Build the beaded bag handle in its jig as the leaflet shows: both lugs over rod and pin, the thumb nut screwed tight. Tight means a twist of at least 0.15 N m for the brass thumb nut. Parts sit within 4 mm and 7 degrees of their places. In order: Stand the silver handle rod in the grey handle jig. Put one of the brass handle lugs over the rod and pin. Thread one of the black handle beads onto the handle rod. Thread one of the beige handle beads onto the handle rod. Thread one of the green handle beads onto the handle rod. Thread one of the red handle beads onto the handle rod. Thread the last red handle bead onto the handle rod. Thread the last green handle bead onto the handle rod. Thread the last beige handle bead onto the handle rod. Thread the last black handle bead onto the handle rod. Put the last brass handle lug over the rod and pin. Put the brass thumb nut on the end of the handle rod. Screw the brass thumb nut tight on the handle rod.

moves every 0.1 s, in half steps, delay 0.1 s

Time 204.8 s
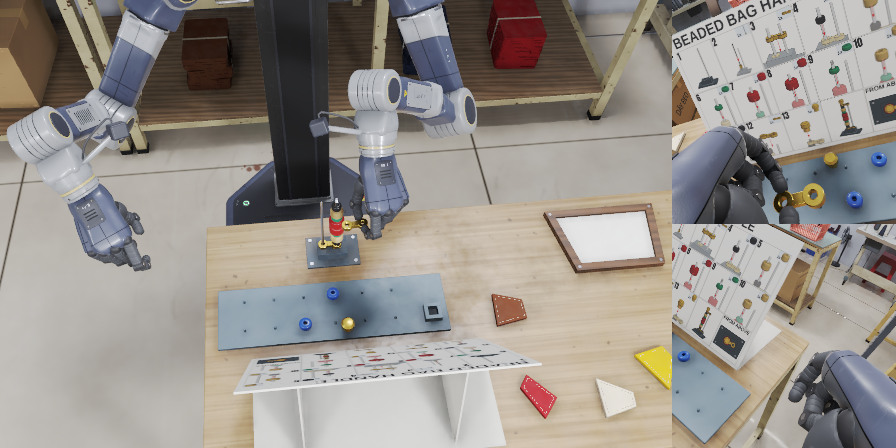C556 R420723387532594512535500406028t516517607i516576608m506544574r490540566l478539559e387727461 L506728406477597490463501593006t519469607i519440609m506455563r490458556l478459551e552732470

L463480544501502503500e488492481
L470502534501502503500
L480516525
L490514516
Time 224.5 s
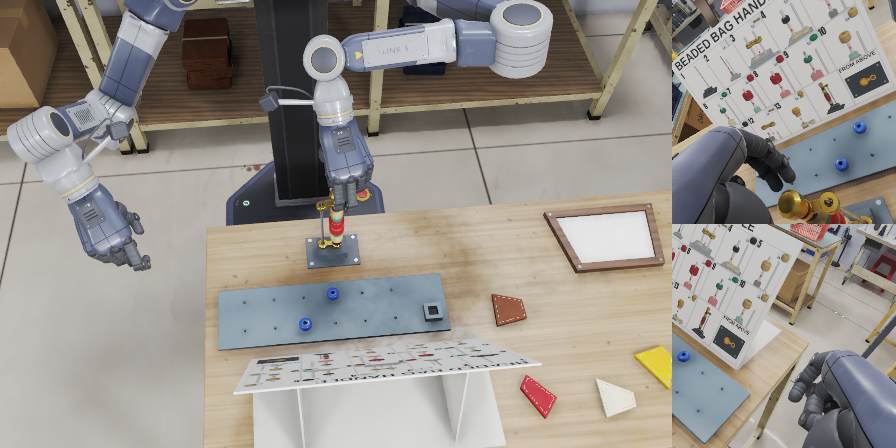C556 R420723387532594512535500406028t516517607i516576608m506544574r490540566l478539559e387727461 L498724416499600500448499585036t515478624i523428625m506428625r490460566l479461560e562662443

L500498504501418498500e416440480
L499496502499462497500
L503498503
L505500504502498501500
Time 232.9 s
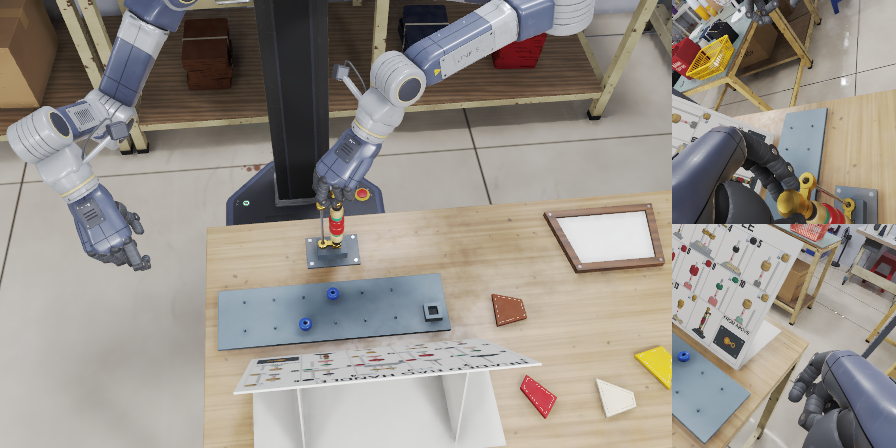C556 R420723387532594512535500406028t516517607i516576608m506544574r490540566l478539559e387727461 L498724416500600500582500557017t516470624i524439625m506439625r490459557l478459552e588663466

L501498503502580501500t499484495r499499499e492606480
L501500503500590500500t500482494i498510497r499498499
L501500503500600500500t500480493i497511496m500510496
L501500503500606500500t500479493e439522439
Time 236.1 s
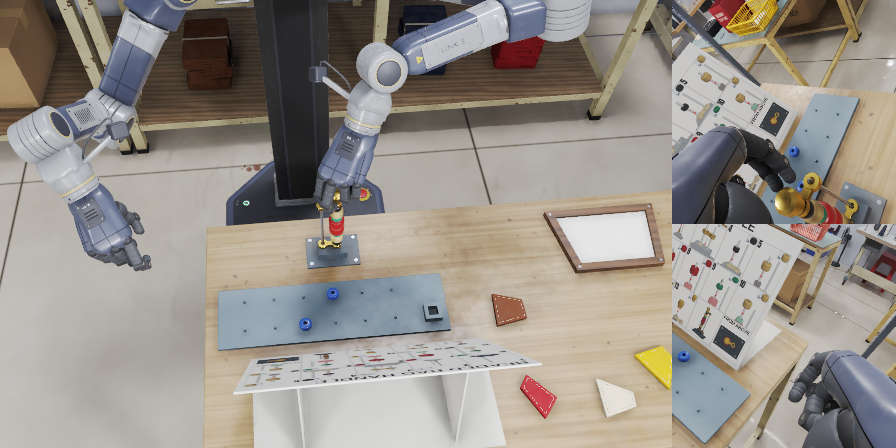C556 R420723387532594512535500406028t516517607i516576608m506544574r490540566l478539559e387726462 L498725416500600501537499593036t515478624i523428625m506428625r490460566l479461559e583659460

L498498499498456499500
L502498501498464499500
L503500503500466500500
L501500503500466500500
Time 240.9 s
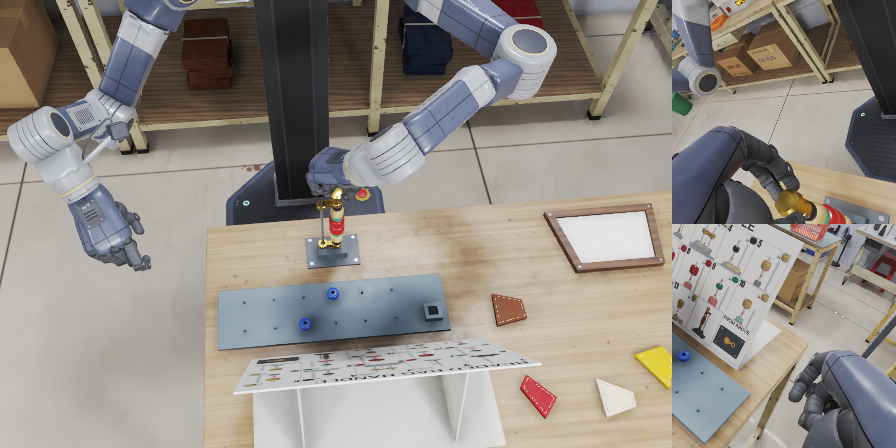C556 R420723387532594512535500406028t516517607i516576608m506544574r490540566l478539559e387727462 L498724416499600500562501422017t516469624i524438625m506438625r490457556l478458551e567678445

L501500503499574497500t500492498i499504499m500504499
L503500503499530497500t501500500i500499500m499500500
L506500502t500501500i500498500m500498500
Lt500502500i500497500m500497500
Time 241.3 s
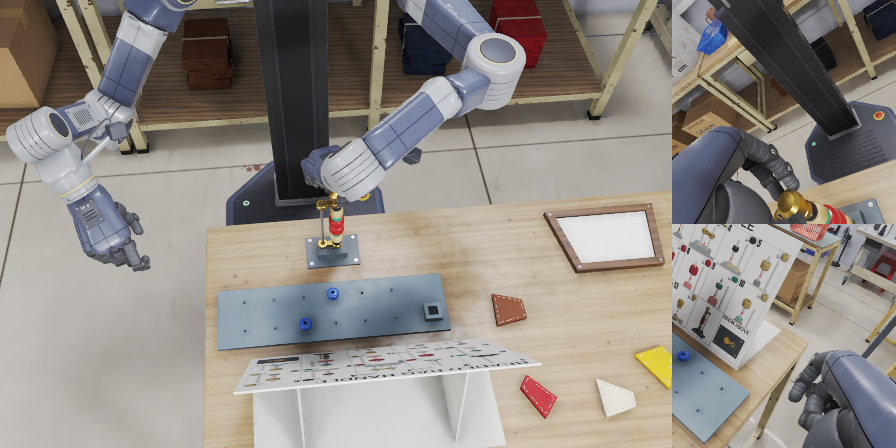C556 R420723387532594512535500406028t516517607i516576608m506544574r490540566l478539559e387727461 L498724416500600500533500406020t516471624i524436626m505436626r490457556l478458551e559676441

L501500503500464500500t500503500i500496500m500496500
L499500502500418500500t500508500i500492500m500492500r500502503l500501503e568512536
L501498503500394500500t499506500r500503504e588508551
L503498503499390502500i500496500m501496500r500502506l501502506e589504560
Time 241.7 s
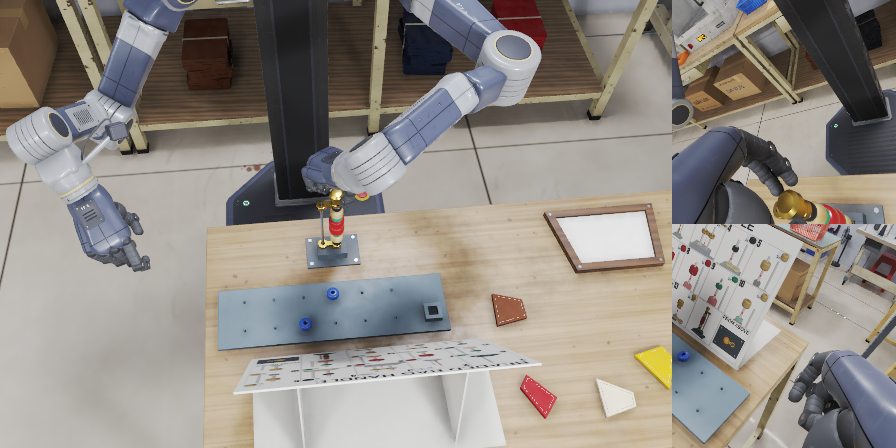C556 R420723386532594512535500406028t516517607i516576608m506544574r490540566l478539559e387727462 L498725416501600500574499433034t515477624i524429626m505429626r490459559l478459553e570677447

L502498505499388502500
L500498504499388502500l500500503e575482568
L499498502499396502500r500500502l500500502
L499498502499404502500r500500502l500500502e540434549
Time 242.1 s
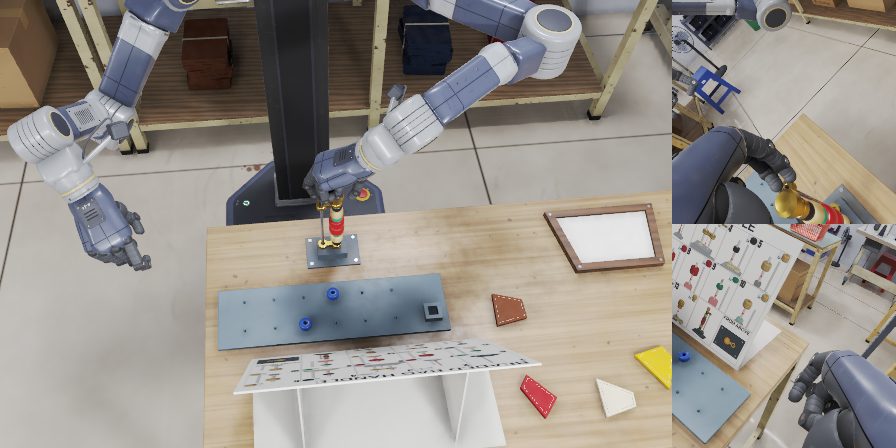C556 R420723387532594512535500406028t516517607i516576608m506544574r490540566l478539559e387727461 L498725416501600500600499507036t515478624i524428626m506428626r490460563l478460558e586674461

L499498502499414502500r500500502
L500498504497424501500r500500502
L500498504499432502500e493446508
L499498504500434500500e493484495
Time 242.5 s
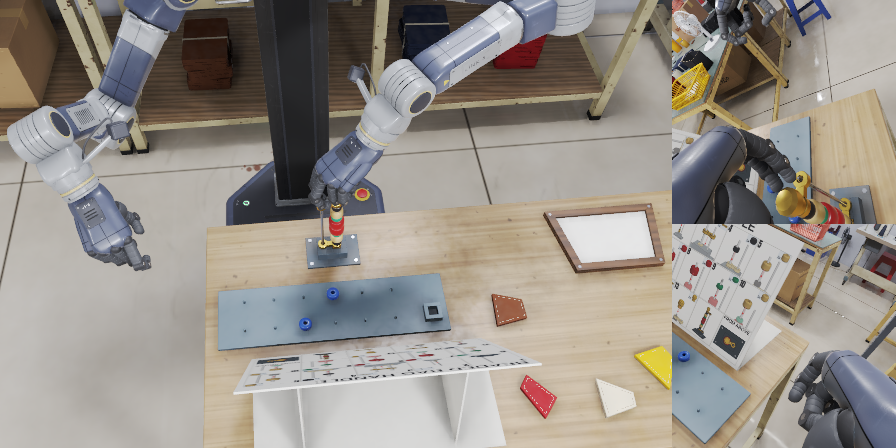C556 R420723387532594512535500406028t516517607i516576608m506544574r490540566l478539559e387726461 L498724416500600500579500561036t515478624i524428626m506428626r490460565l478461559e588658466

L499500504500432500500e492524482
L499500502500426500500e485550467
L500498500500422500500
L498498499500412500500
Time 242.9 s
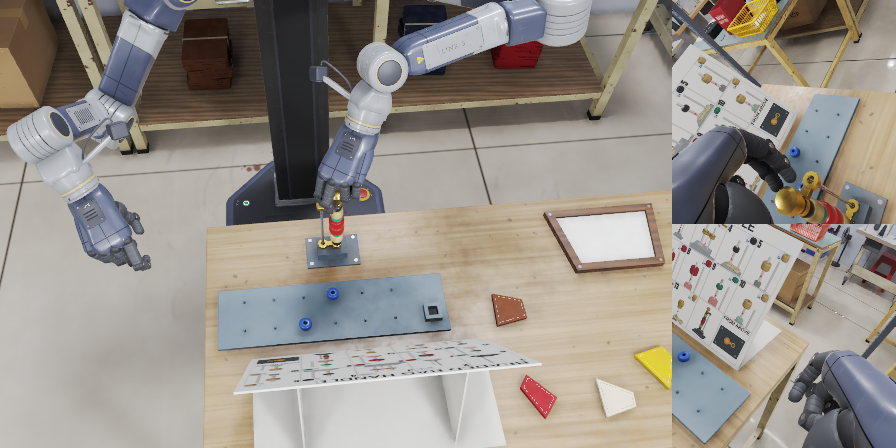C556 R420723387532594512535500406028t516517607i516576608m506544574r490540566l478539559e387726462 L498725416500600501537499593036t515478624i524428626m506428626r490460566l478460559e584664460

L498498499498402499500
L498498499498396499500e406496425
L500500500501392498500e391492430
L501500503503390499500e388472444
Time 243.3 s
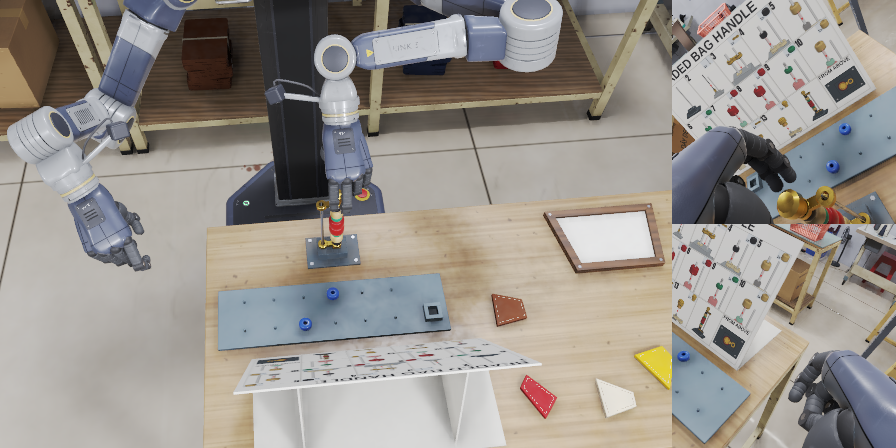C556 R420723387532594512535500406028t516517607i516576608m506544574r490540566l478539559e387727461 L498725416499600500462500593036t515478624i524428626m506428626r490460566l478460559e566663446

L500500504503392499500e390440464
L502498505501424498500e425444483
L500496504501468498500
L503498503
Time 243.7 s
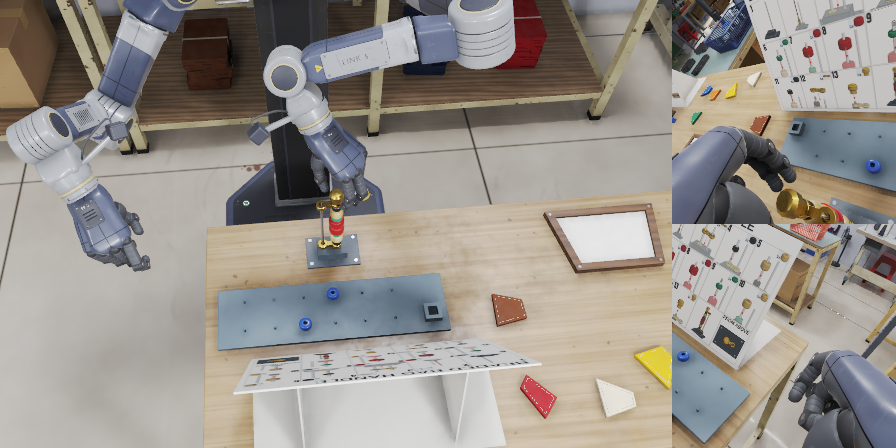C556 R419723387532594512535500406028t516517607i516576608m506544574r490540566l478539559e387726461 L497724416499600499420500560036t515478624i524428626m506428626r490460566l478460559e550654441

hold
hold
hold
Lt500494500i500507500m500507500
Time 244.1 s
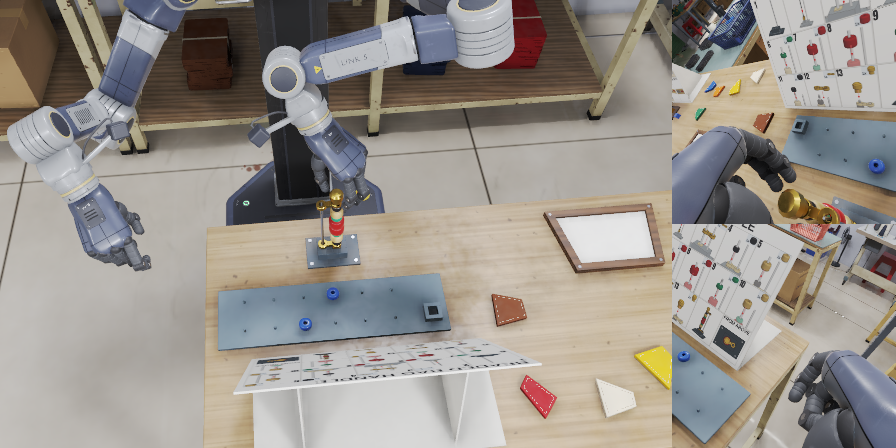C556 R420723387532594512535500406028t516517607i516576608m506544574r490540566l478539559e387727462 L498725416499600500420500560036t515478624i524428626m506428626r490460566l478460559e550654441

L502498501501500498500t500496500i500504500m500504500
Lt501489498i499506499m500506498r500500499l501500499
Lt500499501i500504500m500504500r500500501l501500500
L501500503t500498500i500505500m500505500
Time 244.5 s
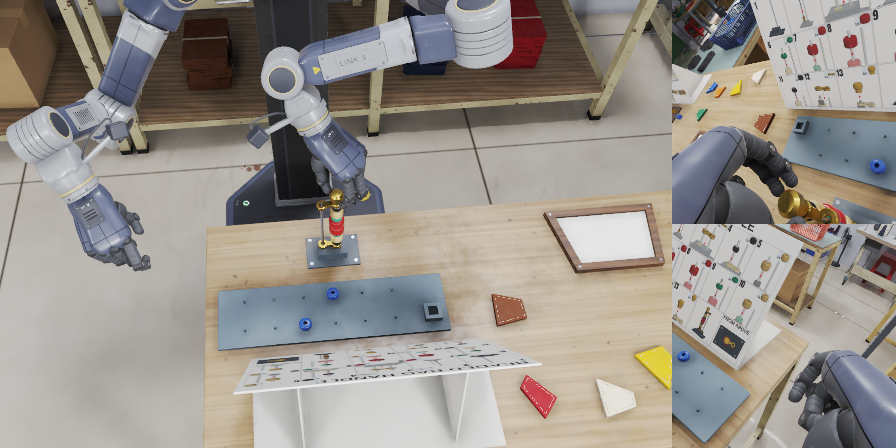C556 R420723387532594512535500406028t516517607i516576608m506544574r490540566l478539559e387727462 L498724416500600500420500560022t515471624i524434625m506434625r490460565l479460559e550654441

L501500503498508499500t500504501i500504500r500500501
L501500503500548500500t501491498i499504499m500504499r500500499
L501500503500588500500t502474491i498511496m499510495r500500497l500500498e569482532
L503498503499606502500t504461482i497518492m499517491e590476550
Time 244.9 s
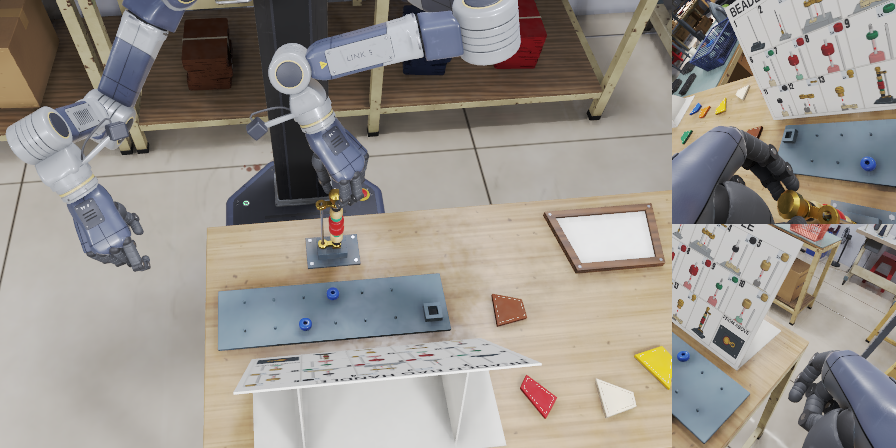C556 R420723387532594512535500406028t516517607i516576608m506544574r490540566l478539559e387727462 L498725416501600500444500583018t516470624i523437625m506438625r490460565l479460559e557652444

L502498505499608502500i497519492r500500497l500500497
L500498504500604500500t503465484i497520492m500517492r500500497
L501498503500598500500t502467485i497519493r500500497l501500498e594536562
L501498503501588503500t502469486i498518493m499516492r500500497l501499498
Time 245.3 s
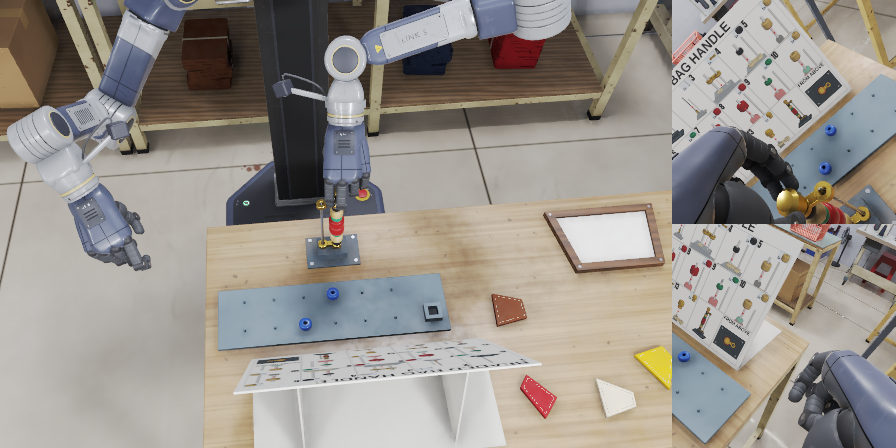C556 R420723387532594512535500406028t516517607i516576608m506544574r490540566l478539559e387726461 L498725416501600500518499598016t516469624i523438625m507438624r490460561l479460556e578654457

L501498503501578503500t502471488i498515494m498513494r500500497l500499498
L502498501499572502500t501474490i498514495m499512495l500500498
L502498501499570502500t500478492i497512496m500511496r500499497l500500498
L500498500499570502500t500479493m500510496l500499498
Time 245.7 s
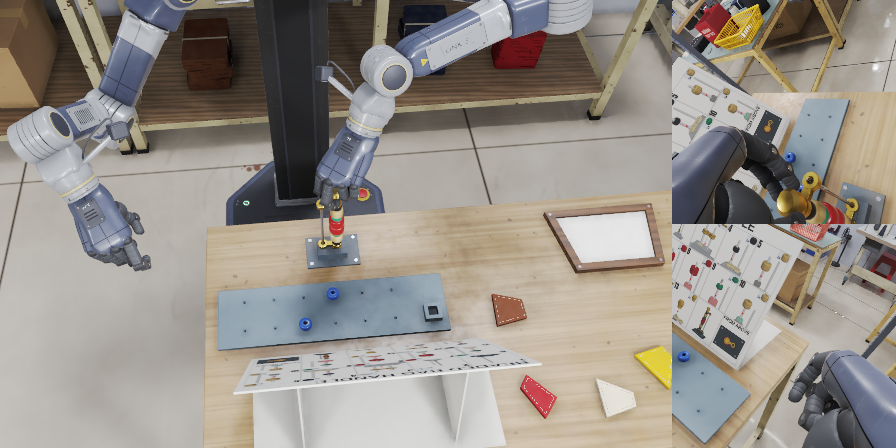C556 R420723387532594512535500406028t516517607i516576608m506544574r490540566l478539559e387726462 L498725416501600500568499573017t516469624i524438625m506438625r490460558l479460553e587659465

L500498500499570502500t500480493i498511496
L502498501500572500500t500481494i498511497m499509496r499499499l500499499e502580490
L501498503500580500500t500486496i499508498m500507498l500499499
L501498503500588500500r500499499e471558464
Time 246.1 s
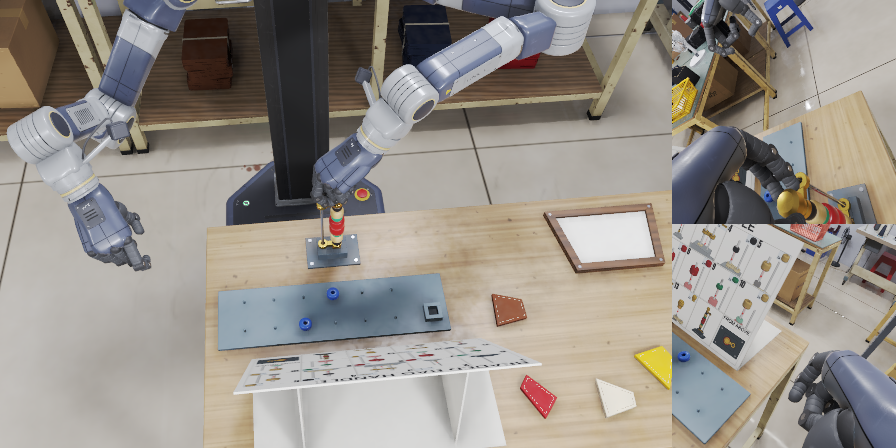C556 R420723387532594512535500406028t516517607i516576608m506544574r490540566l478539559e387726462 L498725416500600500596500527017t516470624i524438625m506438625r490459557l478458551e588674464

L501500503500598500500t500484495m500507497r500498499
L501500503500604500500t500482495i498510497m500509496e439524439
L501500503500586500500t500485495i498508497m500507496
L501500503498558499500t500483495i498509497m500508497
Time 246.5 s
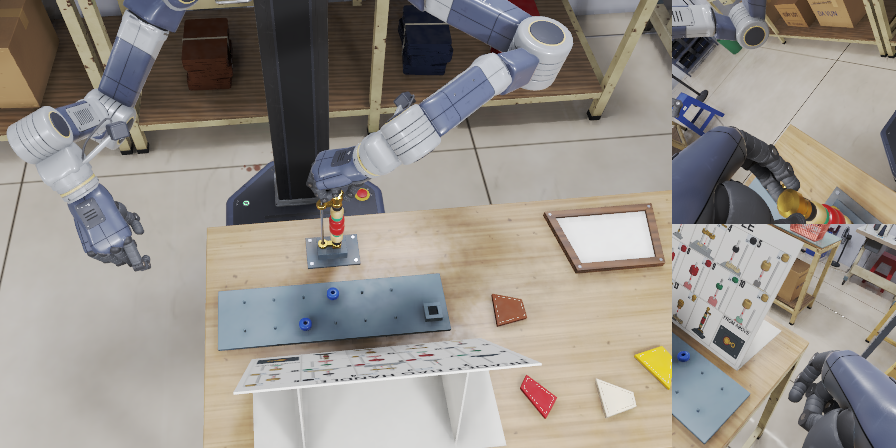C556 R420723386532594512535500406028t516517607i516576608m506544574r490540566l478539559e387727461 L498725416500600500591500459017t516470624i524438625m506438625r490457556l478458551e577680453

L501500503499540497500t499486496i498507498m500506498
L501498503501536498500t500484495i498508497m500507497
L501500503500536500500e470492478
L501500503500538500500
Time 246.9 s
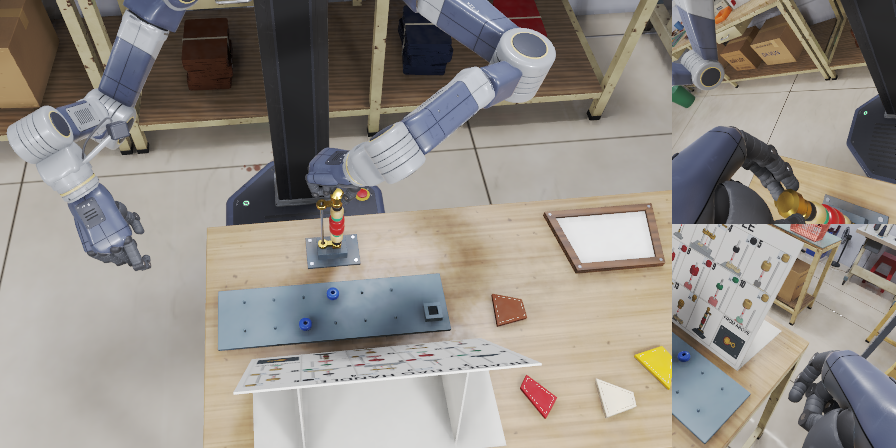C556 R420723387532594512535500406028t516517607i516576608m506544574r490540566l478539559e387727462 L498725416500600500575500434017t515470624i523438625m506438625r490457556l478458551e571679448

L502500501499562497500t500483495i499509497m500508497
L500500500498588499500t501482494e420482456
L499500502500568500500i499510497m499509496
L501500503500528500500t501479493i498511497m499510496e469520486
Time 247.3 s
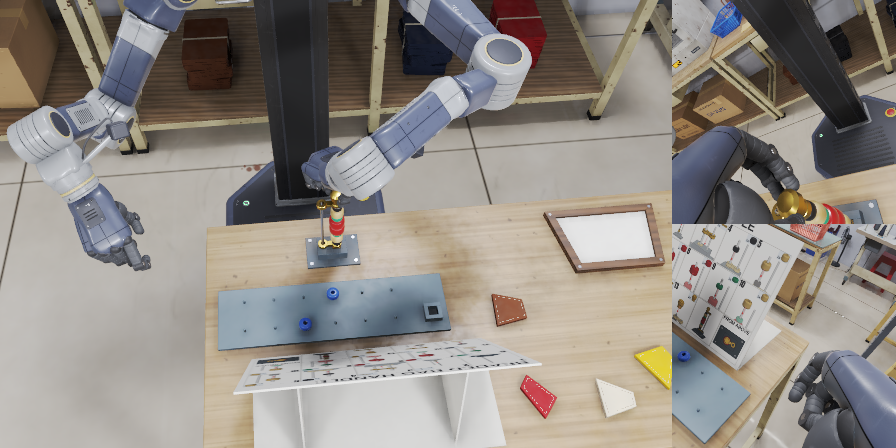C556 R420723387532594512535500406028t516517607i516576608m506544574r490540566l478539559e387726462 L498725416500600500535500406017t515470624i524438625m506438625r490457556l478458551e559677441

Lt501482494i498509497m500509496e484542496
L503498503500500500500e487544500
Lt500488497i499506498m500506498e485542499
Lt500497500i500502500m499501500
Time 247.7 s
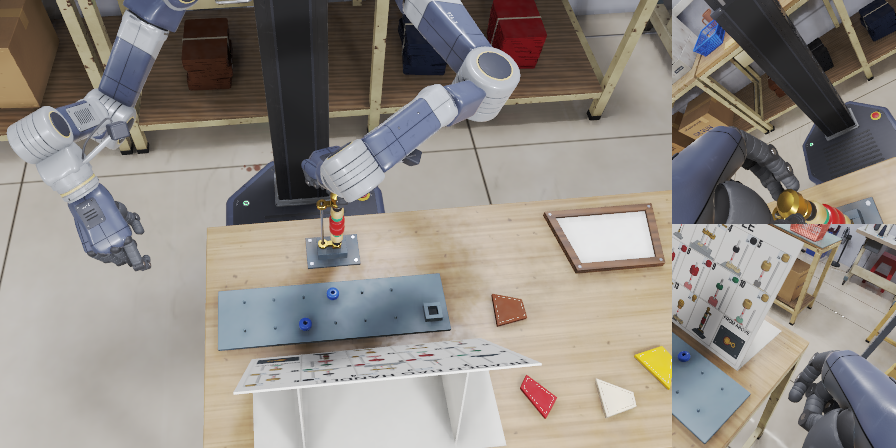C556 R420723387532594512535500406028t516517607i516576608m506544574r490540566l478539559e387727462 L498725416500600500532500405017t515470624i524438625m506438625r490457556l478458551e556685441

Lt500501500i500499500m499499500
Lt500502500i500498500m500498500e503484499
L503500503500488500500t500503500i500496500m500497500e513474500
L503500503500446500500t500505500i500494500m500495500r500501501l500500501e550482521
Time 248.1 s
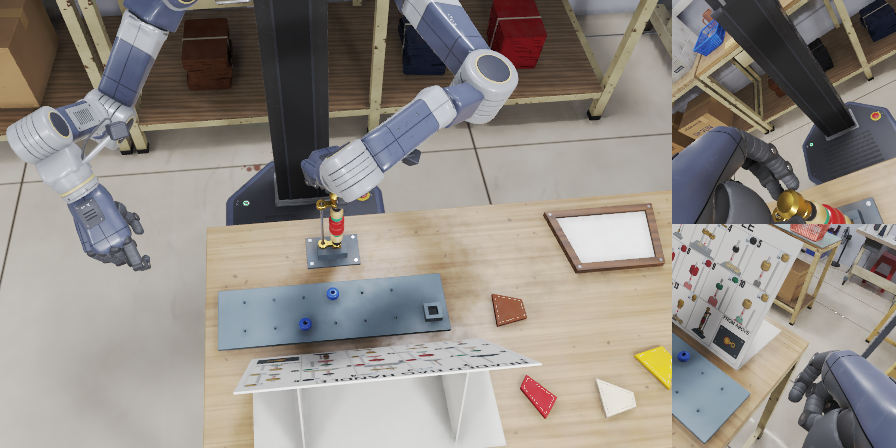C556 R420723387532594512535500406028t516517607i516576608m506544574r490540566l478539559e387727461 L498725416501600500535500406023t515473624i524435625m506435625r490457556l478458551e558682441

L503500503498408499500t500506500i500493500m500493500r500502504l501502503e577500539
L503498503500392500500r500501503l501503504
L501498503499388502500i500497500m501496500r500501506l500501503
L501498503499386502500l500501502
